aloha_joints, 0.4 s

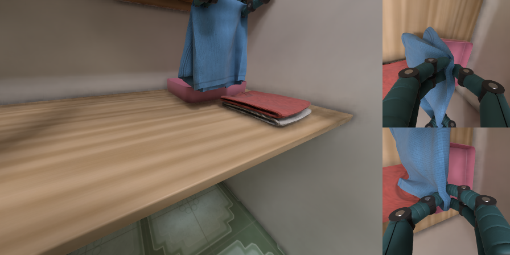R joints 105 59 -44 86 86 -81 16, 651 -121 1070, 43 40 -81, 69 43 58, 2, tips 0 -12 145, 12 6 147, -12 8 147. L joints 139 32 -84 83 -98 101 114, 571 -8 1068, 51 29 -81, 63 51 58, 2, tips 0 15 146, 12 -3 147, -12 -5 147. Torso joints 397. Base. Head 2 28. Camera 188 3 951, 88 3 -47, 3 -100 0
[2.427, 0.563, -1.463, 1.451, -1.714, 1.756, 1.992, 0.02, 0.000, 0.015, 0.146, 0.012, -0.003, 0.147, -0.012, -0.005, 0.147, 1.829, 1.031, -0.774, 1.496, 1.497, -1.414, 0.280, 0.02, 0.000, -0.012, 0.145, 0.012, 0.006, 0.147, -0.012, 0.008, 0.147, 0.397, 0.000, 0.000, 0.000, 0.034, 0.489]

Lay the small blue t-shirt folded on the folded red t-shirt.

[2.433, 0.424, -1.499, 1.222, -1.776, 1.720, 1.899, 0.00, 0.000, 0.000, 0.140, 0.012, 0.008, 0.142, -0.012, 0.005, 0.142, 1.805, 1.036, -0.750, 1.373, 1.503, -1.370, 0.134, 0.00, 0.000, 0.001, 0.140, 0.012, -0.007, 0.141, -0.012, -0.001, 0.142, 0.397, 0.000, 0.000, 0.000, 0.033, 0.489]
